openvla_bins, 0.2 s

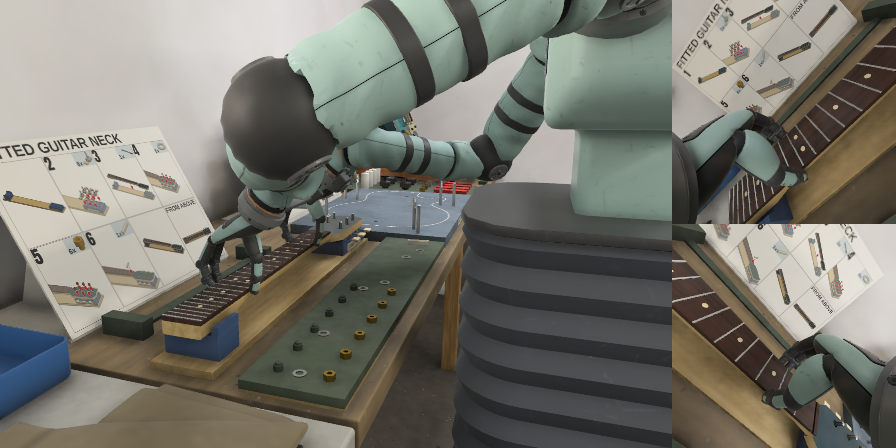R -61 28 1030, 0 97 25, -94 -9 33, 39, tips 12 13 104, 18 65 105, 3 65 105. L -144 85 805, 0 97 25, 94 9 -33, 47, tips 13 -10 105, 17 -69 105, 4 -69 105. Base. Camera 329, 0 -97 -24

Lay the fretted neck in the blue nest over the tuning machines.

128 129 127 128 128 128 78 128 128 128 128 128 128 128 128 128 129 129 128 128 128 128 101 128 128 128 128 128 128 128 128 128 128 128 128
